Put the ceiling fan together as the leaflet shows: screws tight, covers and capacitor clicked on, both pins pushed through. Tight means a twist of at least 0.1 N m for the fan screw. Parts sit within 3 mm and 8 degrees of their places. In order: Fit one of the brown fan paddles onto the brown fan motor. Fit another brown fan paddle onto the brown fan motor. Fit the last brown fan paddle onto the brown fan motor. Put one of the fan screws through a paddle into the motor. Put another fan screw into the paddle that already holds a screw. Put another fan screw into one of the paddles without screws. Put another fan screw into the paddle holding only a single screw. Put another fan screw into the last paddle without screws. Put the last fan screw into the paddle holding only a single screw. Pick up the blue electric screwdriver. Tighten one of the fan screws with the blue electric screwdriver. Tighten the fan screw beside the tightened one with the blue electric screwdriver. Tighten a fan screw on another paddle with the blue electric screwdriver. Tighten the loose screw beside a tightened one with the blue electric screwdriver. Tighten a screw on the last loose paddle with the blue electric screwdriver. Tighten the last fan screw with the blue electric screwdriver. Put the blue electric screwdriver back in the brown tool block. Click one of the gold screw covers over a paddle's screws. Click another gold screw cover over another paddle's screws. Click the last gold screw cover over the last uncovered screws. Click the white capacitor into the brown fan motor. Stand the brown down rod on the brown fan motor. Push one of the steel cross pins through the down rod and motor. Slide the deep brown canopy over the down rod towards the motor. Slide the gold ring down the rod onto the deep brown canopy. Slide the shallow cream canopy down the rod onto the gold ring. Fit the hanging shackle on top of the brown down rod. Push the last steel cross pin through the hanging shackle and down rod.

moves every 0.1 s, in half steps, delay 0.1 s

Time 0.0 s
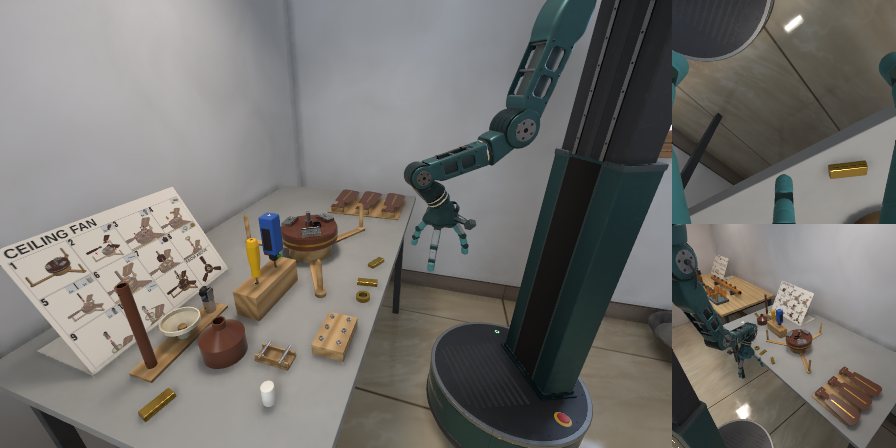C524 R573610444500600500400500493148t500416653i573542653m427542653e615526451

hold
R500500500500510500500
R500500500500526500500
R500500500500542500500
R500500502500552500500
R500500502500558500500
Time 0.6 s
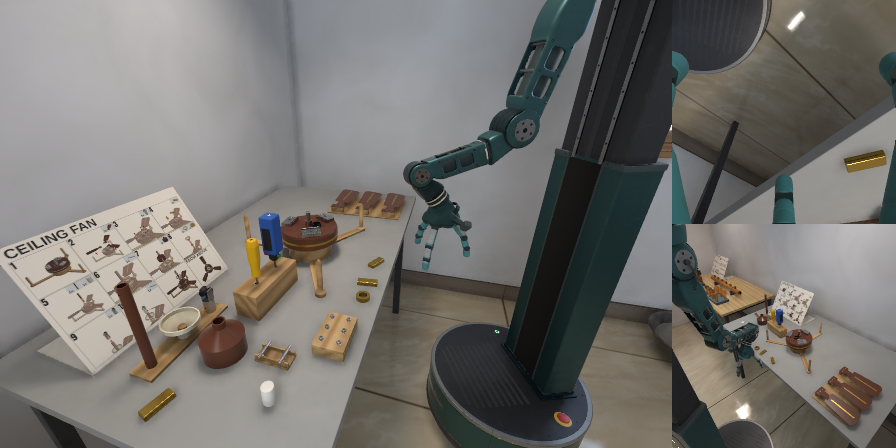C524 R573610444500600500402500520148t500416653i573542653m427542653e616526452

R502500502500560500500
R504500499500562500500
R506500499498562500500
R510500500498560500500
R513500503500560500500
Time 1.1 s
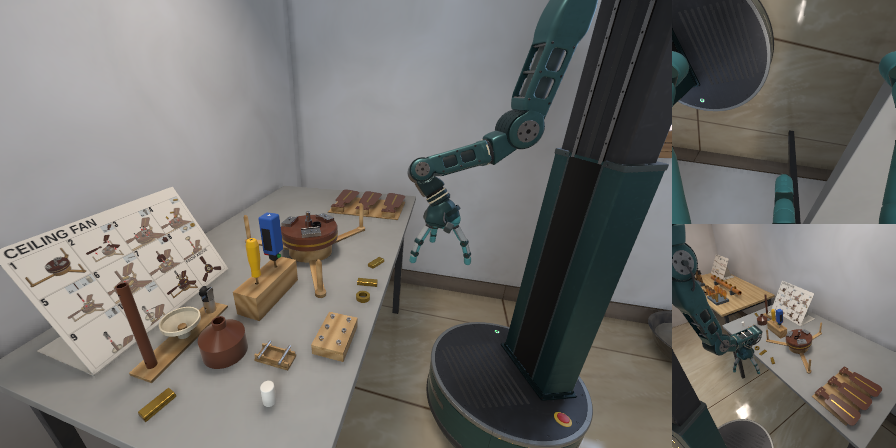C524 R574610444500600500427500568148t500416653i573542653m427542653e622527454

R521500504500560500500
R529500504500560502500
R542500504500560502500
R552500506500560500500
R555500509500550500500
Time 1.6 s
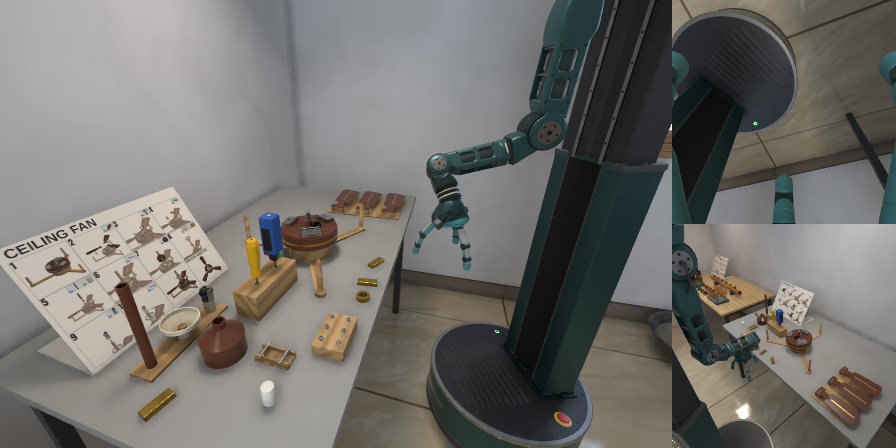C524 R583610445500600500474500597148t500416653i573542653m427542653e639528453

R549500510500538500500
R534500507500524502500
hold
hold
hold
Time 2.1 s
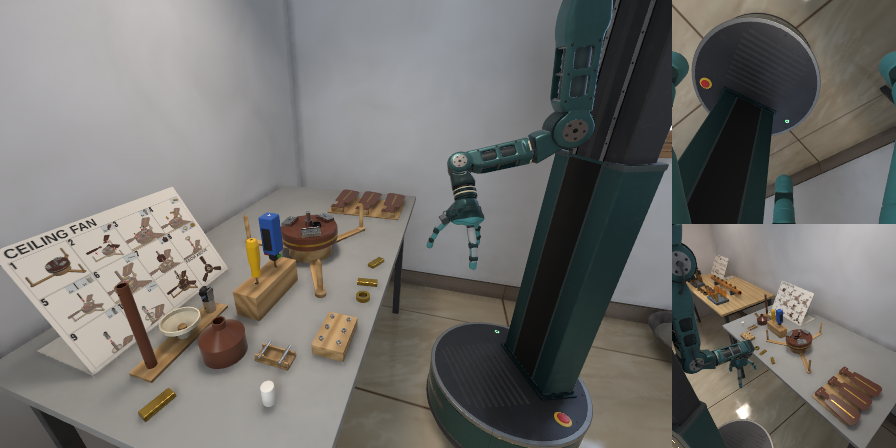C524 R590610446500600500493500600148t500416653i573542653m427542653e649527451

hold
hold
B501500499
B507500493
B518500482
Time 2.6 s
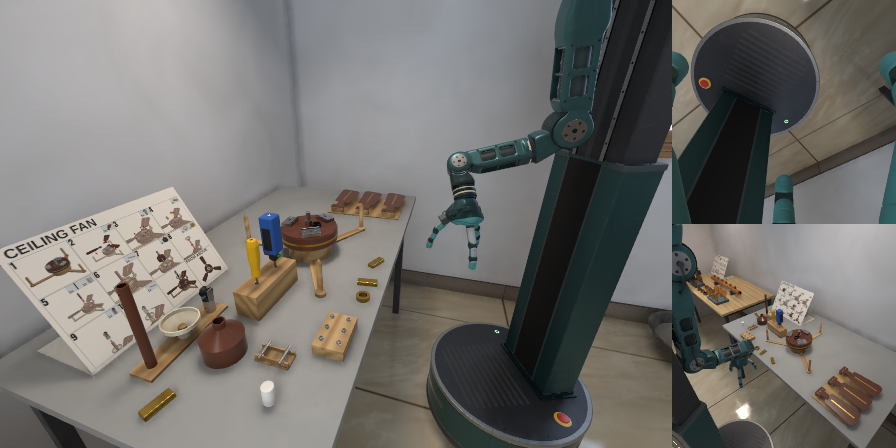C524 R590610447500600500493500600148t500416653i573542653m427542653e647527451

B530499468
B541498456
B551497446
R494502502 B559497440
B564496435
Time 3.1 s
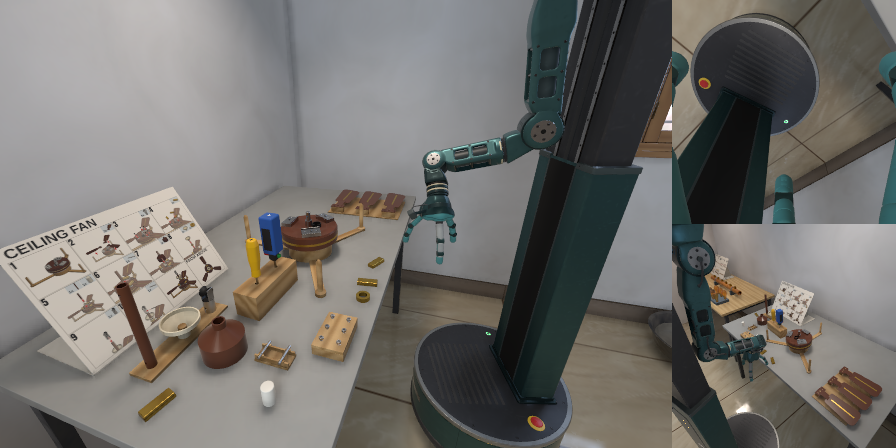C524 R566610458500600500510500600148t500416653i573542653m427542653e625527452

B567496431
B568496430
R501500502 B566496432
B562496435
B556497442
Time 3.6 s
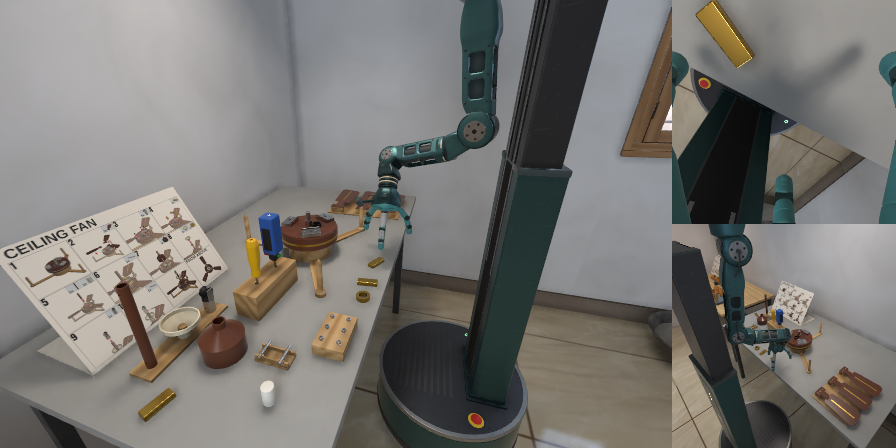C524 R535611481500600500534500594148t500416653i573542653m427542653e590527461

B547497452
B537498462
B526499474
B514499488
hold
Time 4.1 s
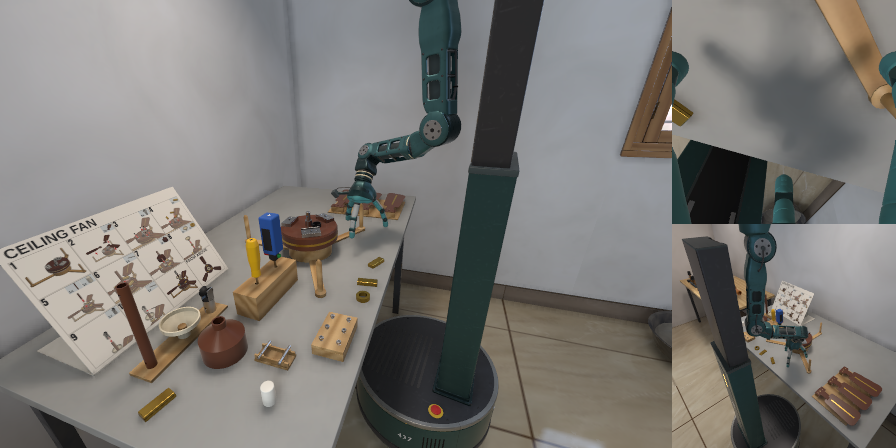C524 R522611496500600500545500589148t500416653i573542653m427542653e574527469

hold
R503498497
hold
hold
R497498503500502500500 B500500500
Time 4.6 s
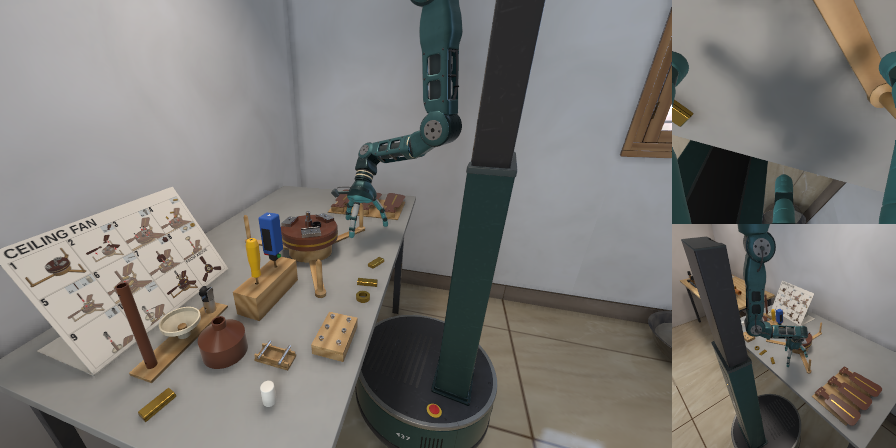C524 R522610496500600500545500589148t500416653i573542653m427542653e574527469

R498480513500510500500t500506500i495497500m505497500
R499460525501518501500t500512500i490494500m510494500
R500454547500528503500t500511500i490494500m510494500
R499458566500536503500t500503501i498499501m502499501
R495458586501540501500t500509502i486492503m514492503
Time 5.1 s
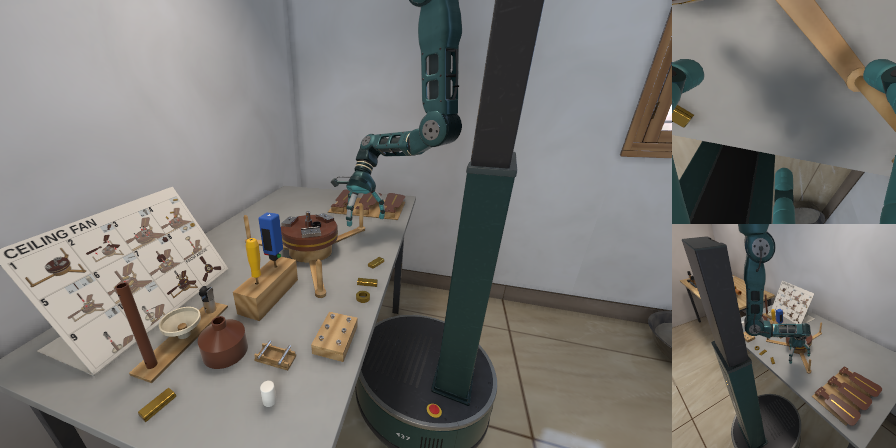C524 R522602505498600500562501579129t500427653i563536653m437536653e572527468

R494456596501538501500t500498499i498499499m502499499
R495454600499538501500t500500498i500500498m500500498
R495454603500538503500t500498499i502501499m498501499
R495458603501536501500t500514501i485491501m515491501
R493460604501536501500t500502500i501500500m499500500
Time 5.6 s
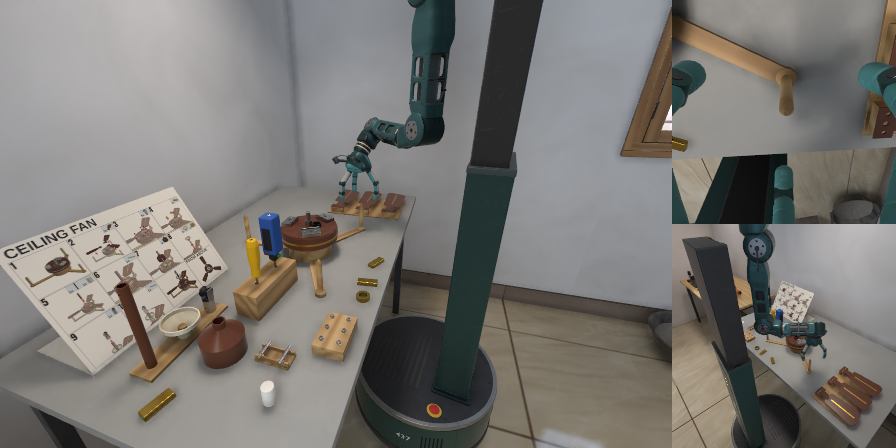C524 R520590531496600501585503553116t500431653i557533654m443533654e564528480

R496460602500536503500
R499458602500534503500
R497458603500534503500
R493458604500536503500
R495458606500536503500
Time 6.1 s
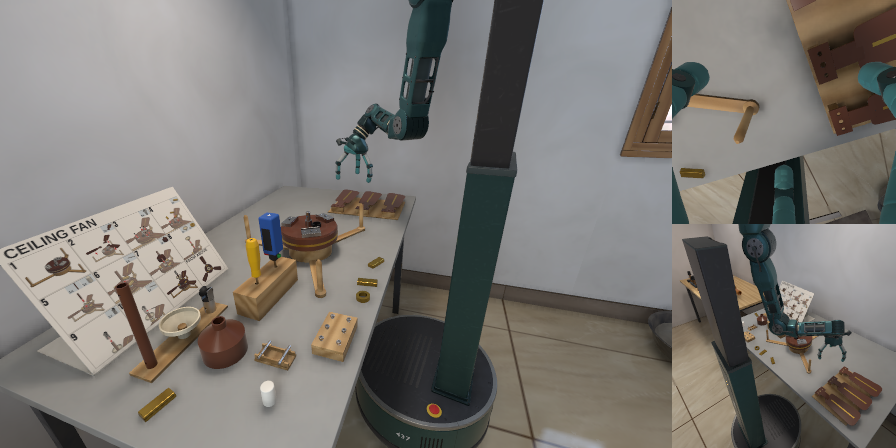C524 R519579558494600502597506523123t500430652i560535653m440535653e558526498

R496456607500536503500
R496456607500536503500
R495458606500538503500
R493466599498538504500
R494472593498538504500
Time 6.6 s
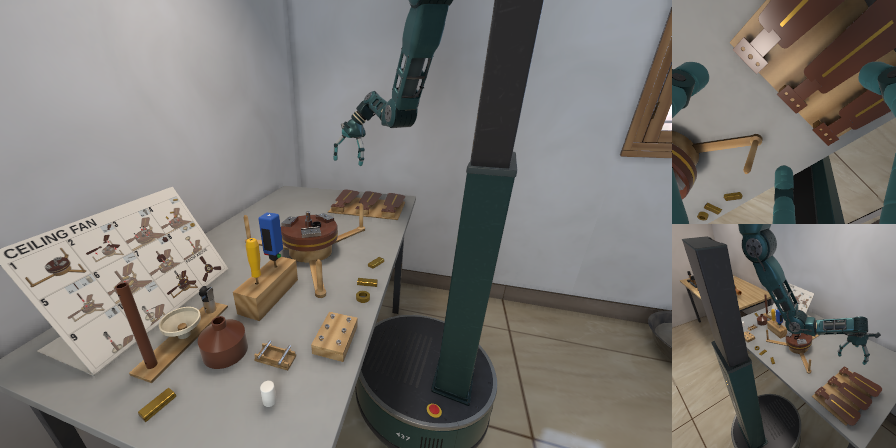C524 R518569586492600502599509490123t500430652i561535653m439535653e555518519

R494478585500538503500
R496482575500536503500
R498498554500530503500
R500514530500522503500
R501514510
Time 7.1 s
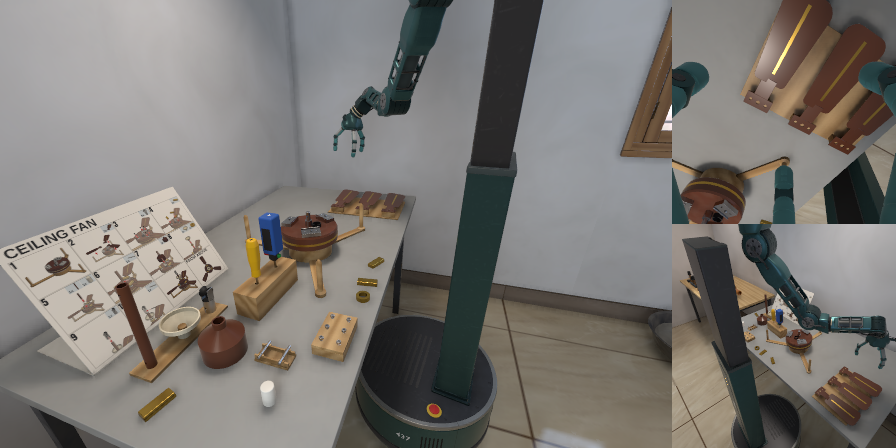C524 R517567603490599503592511462123t500430652i561535653m439535653e553511530

hold
R500500500
hold
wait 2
R500506500e500506500
R500518500e500518500
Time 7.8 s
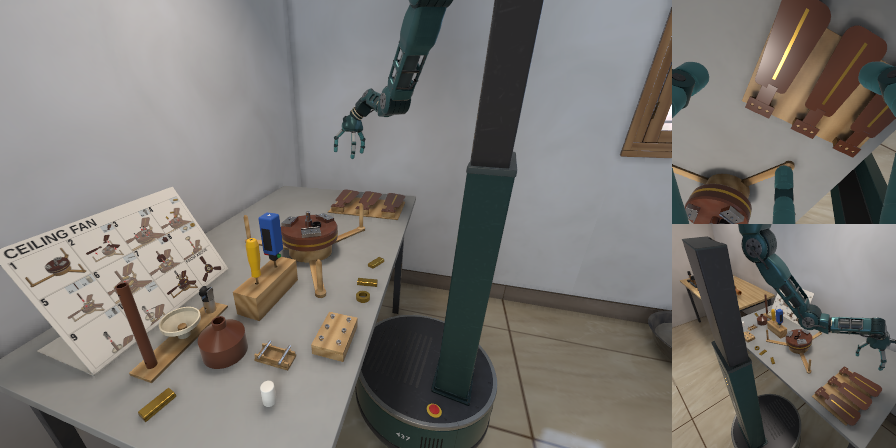C524 R517568603490599504591511461123t500430652i561535653m439535653e553511529

R500530500e500532500
R500540500e500542500
R500550500e500544500
R500556500e500544500
R500550500e500544500
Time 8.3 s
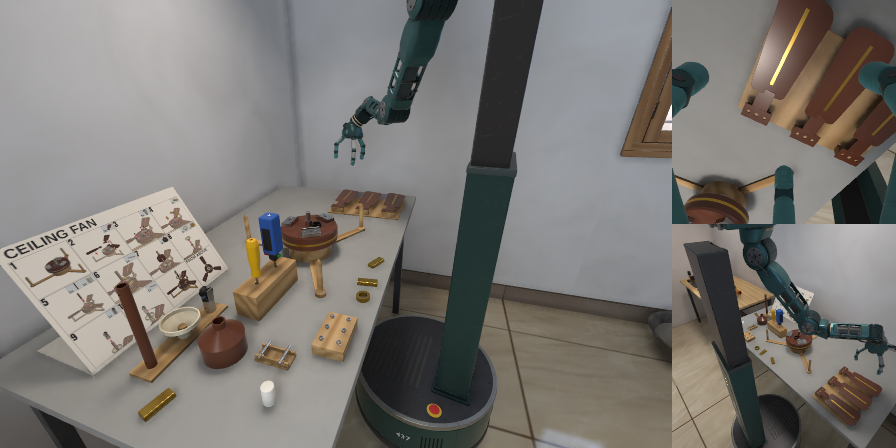C524 R517578603490599504591511461123t500430652i561535653m439535653e553521530

R499544499e500544500
R499542499e500544500
R499544499e500544500
R500544500e500544500
R500542500e500544500
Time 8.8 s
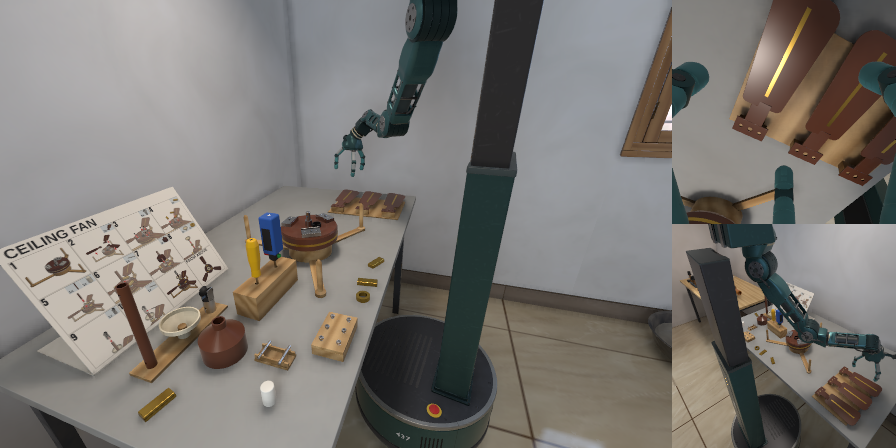C524 R517590603490599504591511461123t500430652i561535653m439535653e553533530

R500542500e500544500
R500544500e500544500
R501544499e500544500
R500542500e500544500
R500542500e500544500
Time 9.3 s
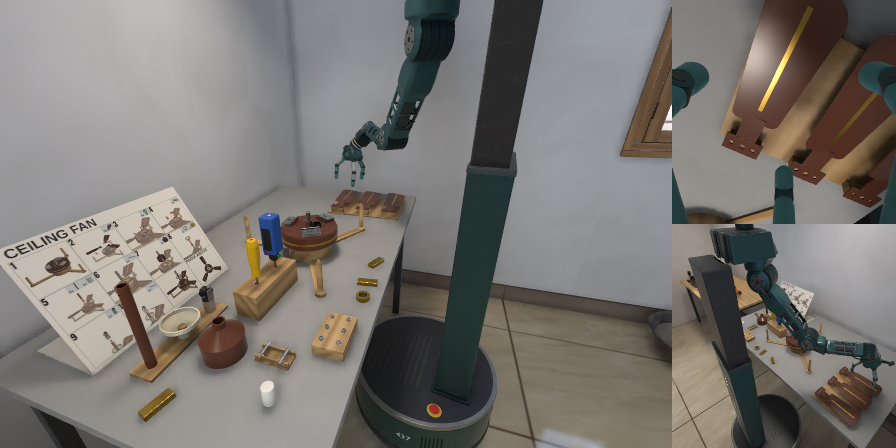C524 R517601603490599504591511461123t500430652i561535653m439535653e553544529

R500540500e500544500
R500534500e500544500
R500524500e500536500
hold
R500502500
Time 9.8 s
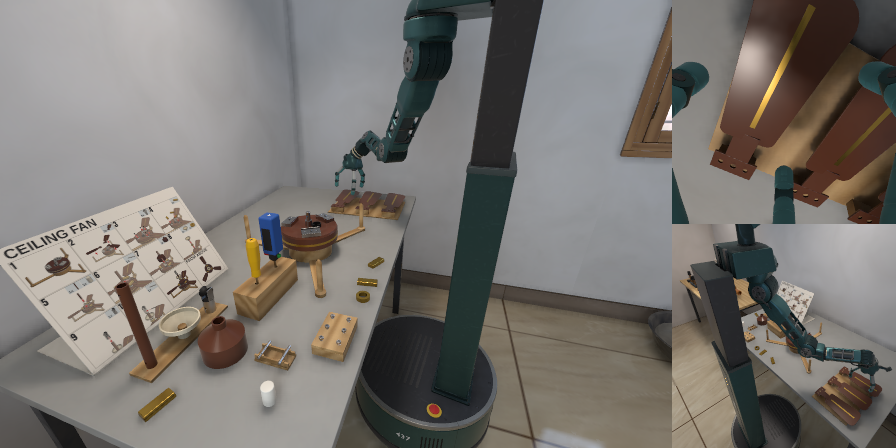C524 R517610603490599504591511461123t500430652i561535653m439535653e553554529

hold
hold
hold
R496520498
R492540497
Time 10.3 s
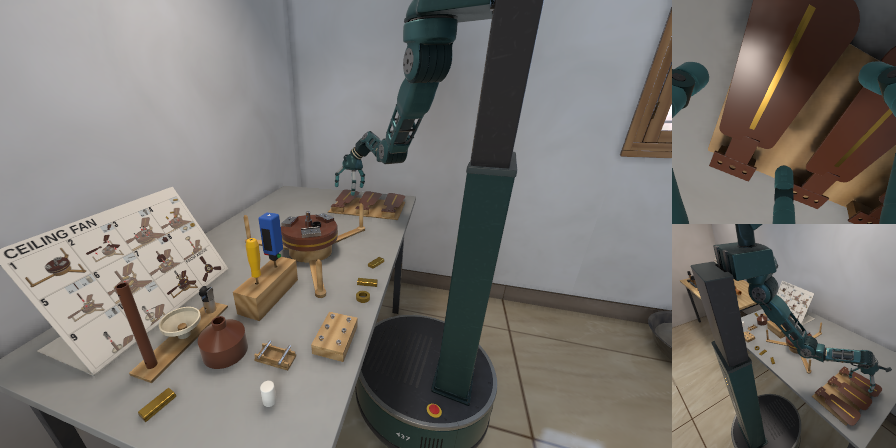C524 R517611603490599504591511461123t500430652i561535653m439535653e553554529

R493548498
R497542500501500499500
R500536500
R501528499
R503516500
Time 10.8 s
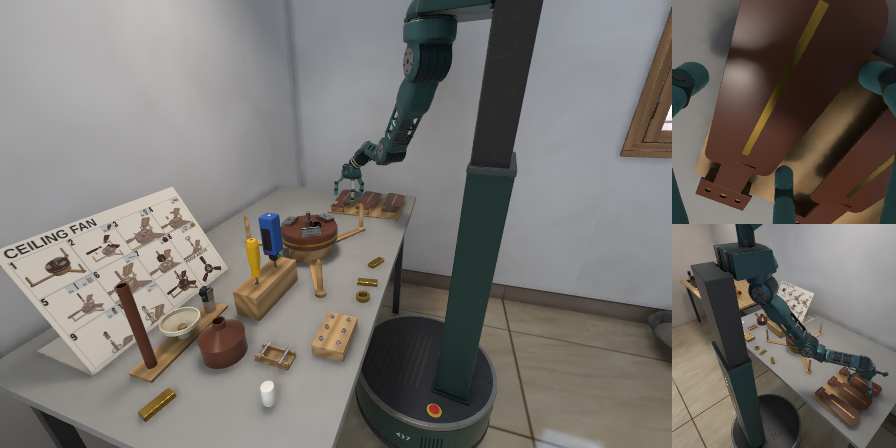C524 R516622603490599504592510461123t500430652i561535653m439535653e552553530

hold
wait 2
Rt500509501i495497500m505497500
hold
Rt500508501i495497500m505497500
Rt500505500i496497500m504497500
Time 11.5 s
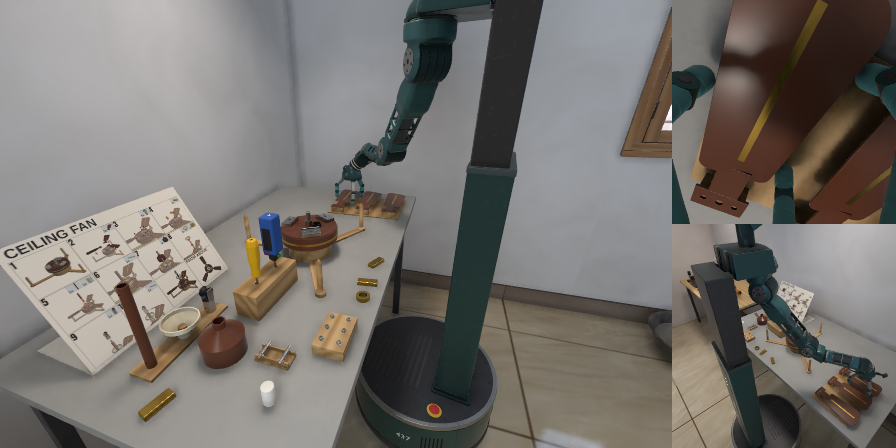C524 R516622603490599504592511461112t500438653i556533653m443533653e552553531

Rt500505500i496498500m504498500
Rm503498500
Rt500504500i496498500m503498500
Ri495497500m504498500
Rt500505500
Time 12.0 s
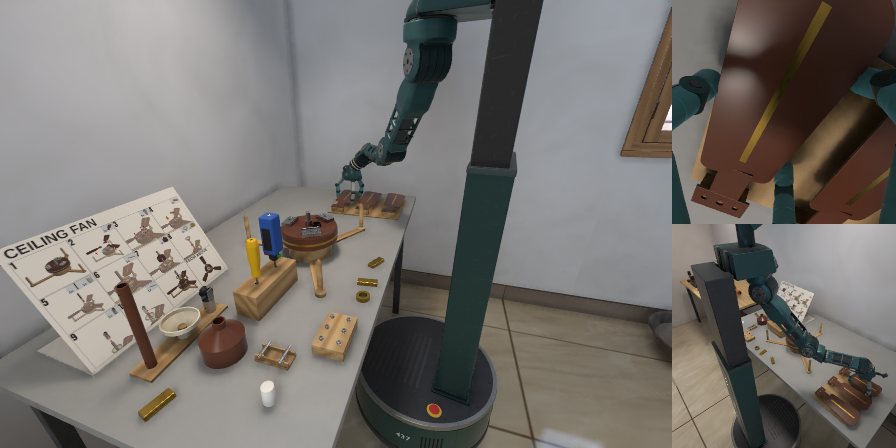C524 R516622603490599504591511461105t500440653i553531653m447530653e552553531

Rt500505499i494497500m504498499
Rt500506499i494496500
hold
R499496501
R499478501
R496456501
R492444494500494500500
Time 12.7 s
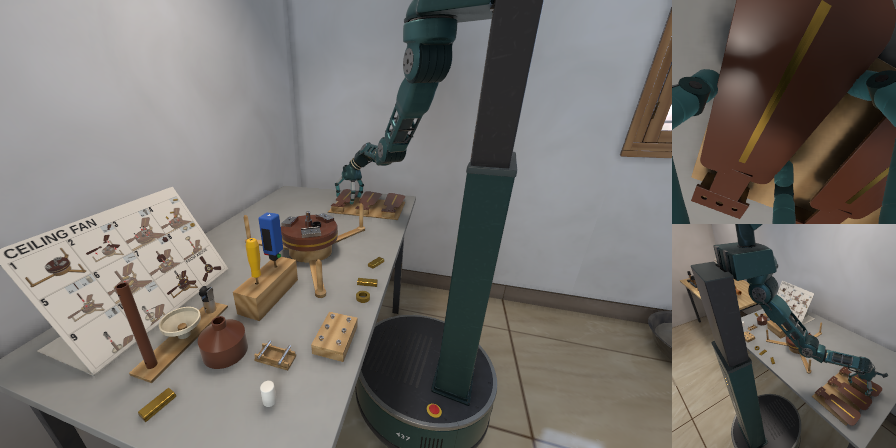C524 R516620603490599504591511461102t500440652i551529652m449530652e552553530

R481444485499484499500
R463452463499472499500
R447462443499464499500
R433474425499460499500
R425480419499462499500
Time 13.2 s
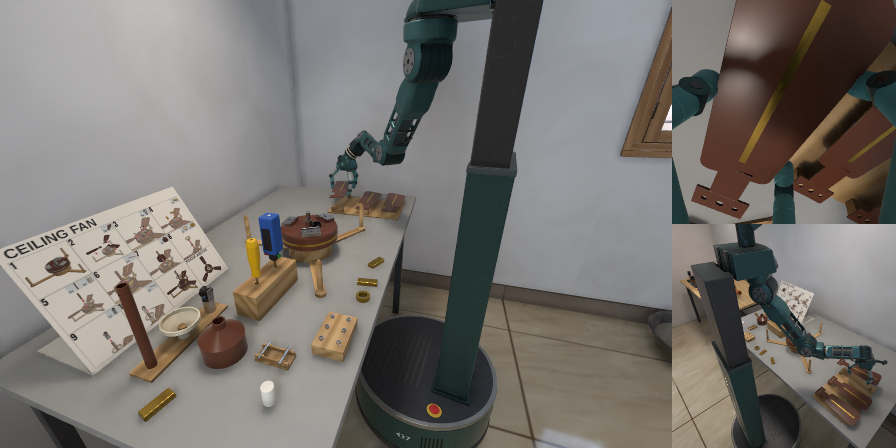C524 R507608594491600502598509481102t500440652i551529652m449530652e549555526

R424484415499462499500
R427484415499464499500
R430482412499464499500
R431482414499466499500
R427482415499466501500
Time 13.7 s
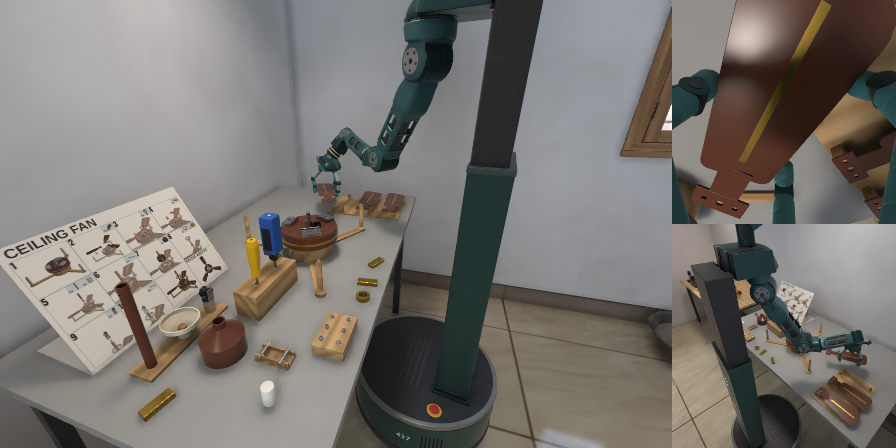C524 R488603572493600499599507515101t500440652i551529652m449530652e541558517

R423484416499468501500
R425488417497468500500
R424488415497468500500
R424488415499466501500
R423486416499466501500
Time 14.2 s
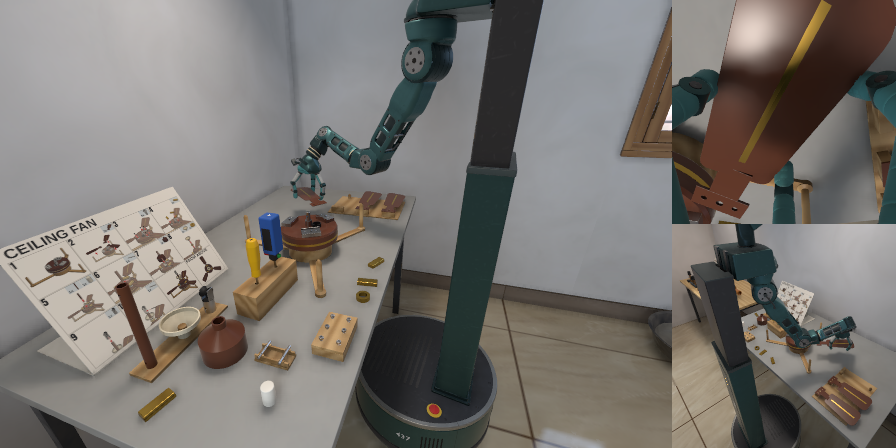C524 R468600549494600496590507543101t500440652i551529652m449530652e531557512

R424488415499466501500
R425490414499466501500
R427490415499466501500
R427490415497466503500
R428490414497464503500
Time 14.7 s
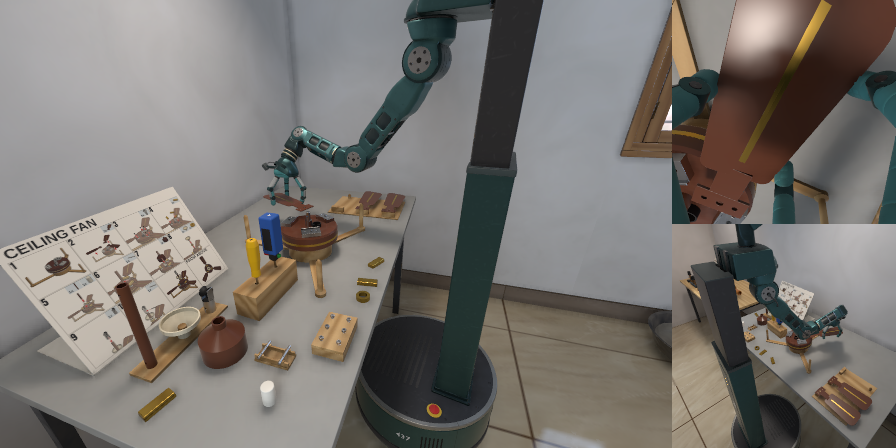C524 R449597527495600494572508568101t500440652i550529652m449530652e518552507

R430490415497462503500
R435494424497460503500
R442502434497462503500
R459512453499470501500
R476518474499480501500
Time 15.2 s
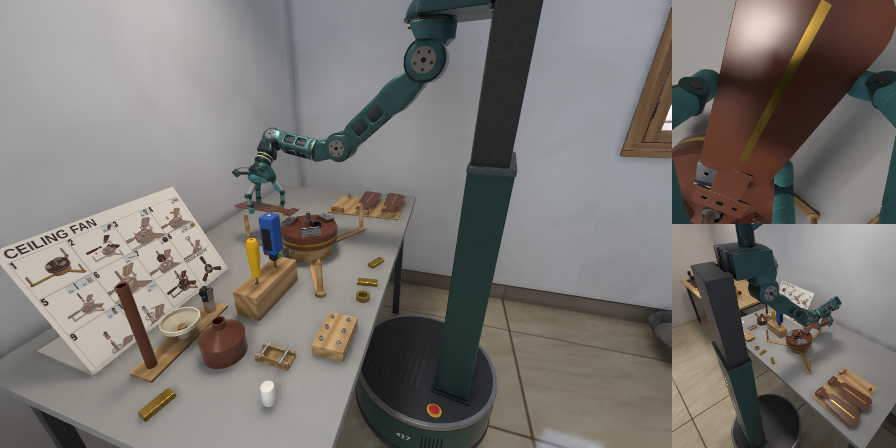C524 R432597507496599490545510589101t500440652i550529652m449530652e502539503

R490514490499490501500
hold
hold
hold
R504500496499500501500
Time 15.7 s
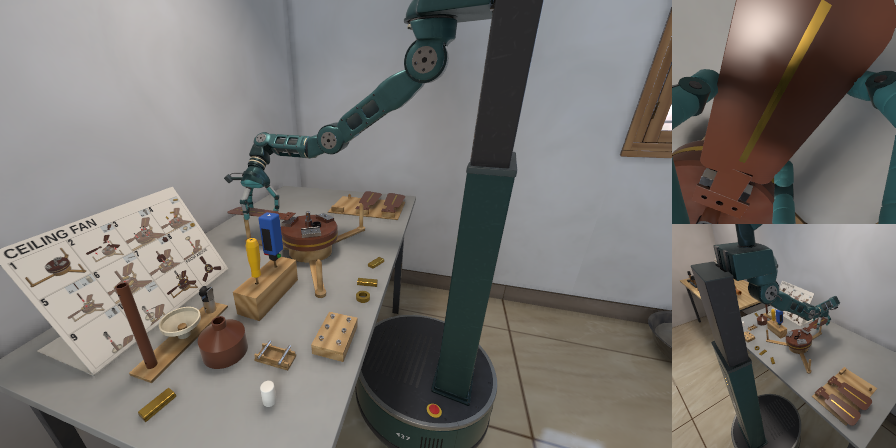C524 R430599505496599490539511591101t500440652i550529652m449530652e500537503

R509502492497498500500
hold
hold
hold
R500502500
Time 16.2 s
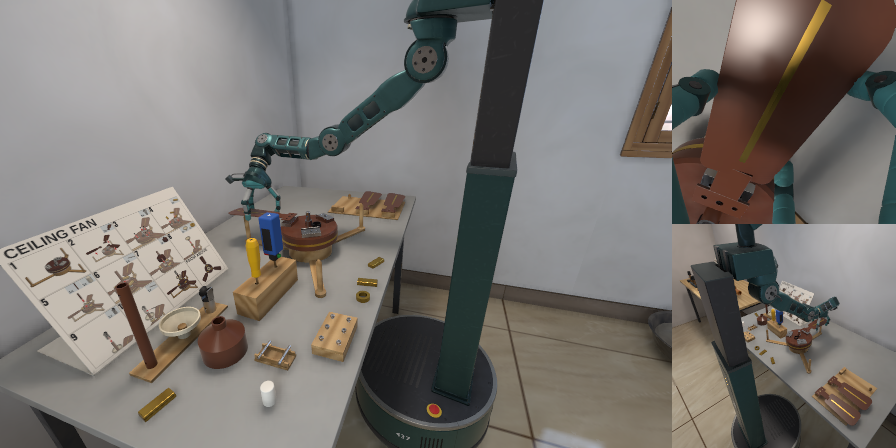C524 R431599504496599489538512592101t500440652i550529652m449530652e501538503

R499506501
R499508501
R499508501
R499506501
R499506501
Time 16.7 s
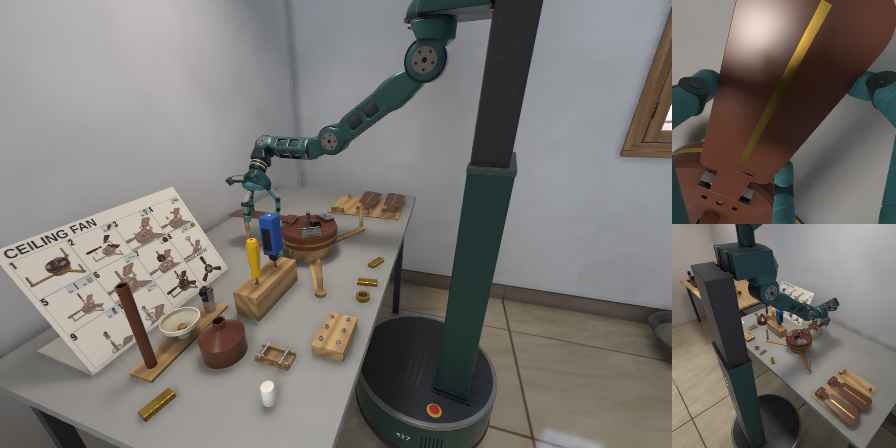C524 R430602504496599488538512592101t500440652i550529652m449530652e500537503

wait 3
R500500500t500502500i501500500m500500501
Rt500501500m501500500
Rt500499500m499500500
Rt500499500i501501500m499501500
Rt500498500i502501500m498501500
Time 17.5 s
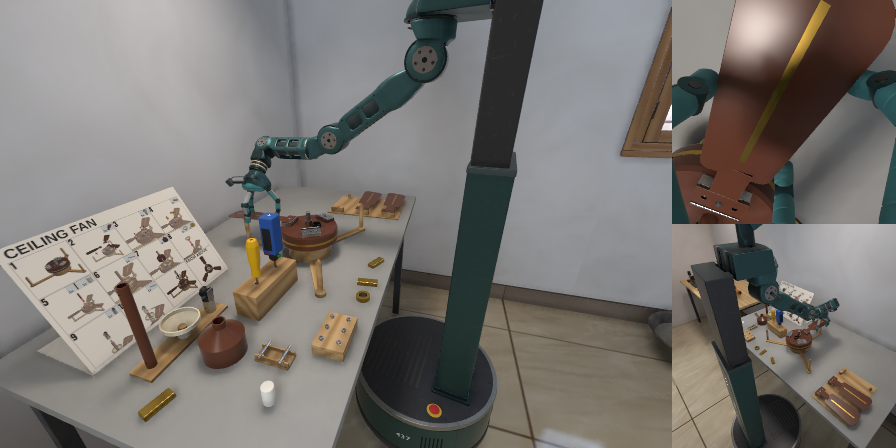C524 R430602504496599488538512592103t500438652i551530652m448530652e500537504

Rt500497500i503502500m497502500
Rt500492500i509505500m491505500
Rm493504500
Rt500496500
Ri502501500
hold
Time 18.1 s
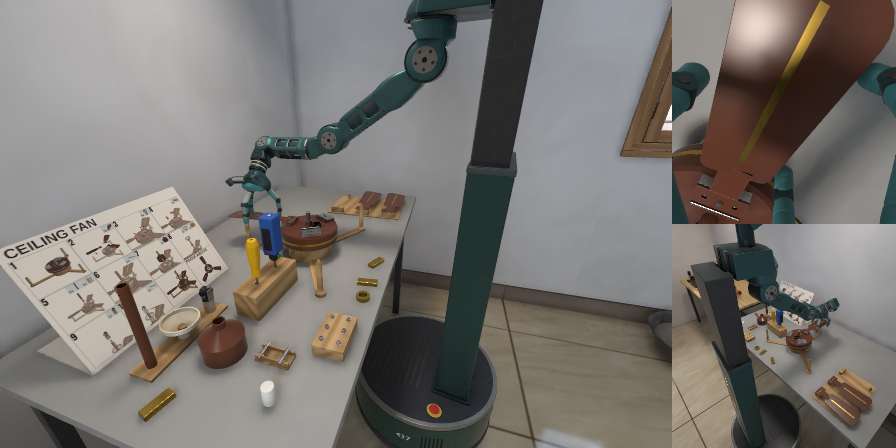C524 R430602504496599488538512592122t500431652i560535653m440535652e500537504

hold
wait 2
R500474500t500499500m499501500
R503448500500502500500
R512440508500510500500
R526450519500520497500
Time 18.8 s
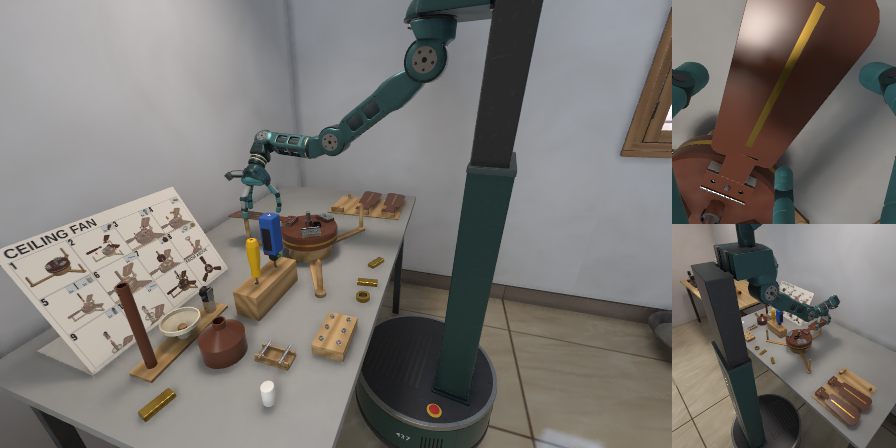C524 R431594504496599489541512590123t500430652i560535653m439535652e502540503

R548472537502530496500
R569490554503536497500
R582504565501536499500
R585508571500536497500
R585508571500534497500
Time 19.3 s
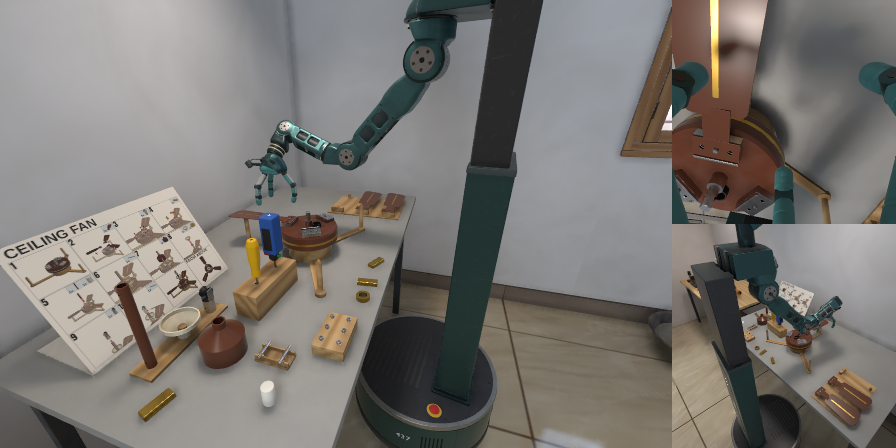C524 R448591519494599491566510574123t500430652i560535653m439535652e519553505

R585506568503532497500
R591508569503530497500
R594512569501530499500
R595516570501530499500
R591516569501530499500
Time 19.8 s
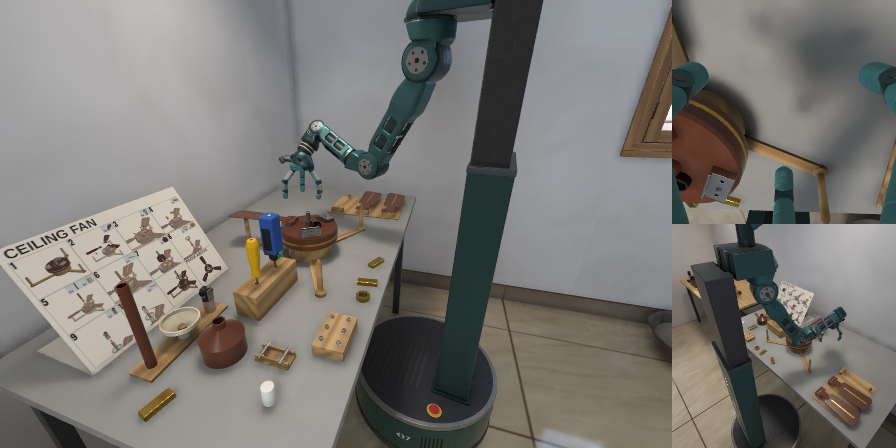C524 R472593537493600494585509553123t500430652i560535653m439535652e536561507

R589514567500530497500
R587514567500530497500
R585514566501528499500
R585516566503528500500
R587514567501530499500
